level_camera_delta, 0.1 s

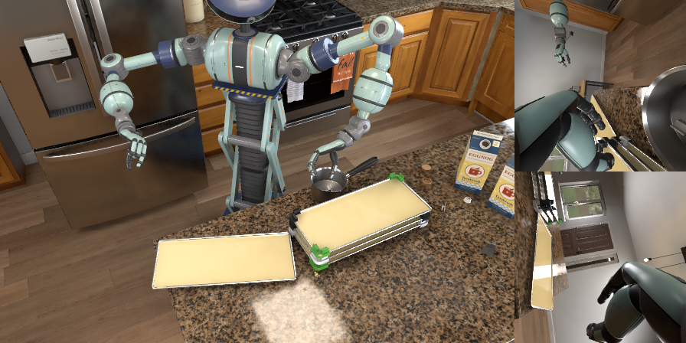R -455 955 1112, -10 54 -84, 78 -48 -40, 20, tips 15 22 124, 15 71 126, 6 44 74, -10 40 66. L 208 1017 1109, -15 73 -67, 99 5 -16, 37, tips 15 -21 124, 21 -73 125, 4 -73 125, -13 -73 122. Camera 1168, -2 67 75, 100 2 0

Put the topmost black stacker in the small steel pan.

R500500500500500500499t500500500i500500500m500500500r500500500 L470497460501518512501t500500500m500500500r500500500
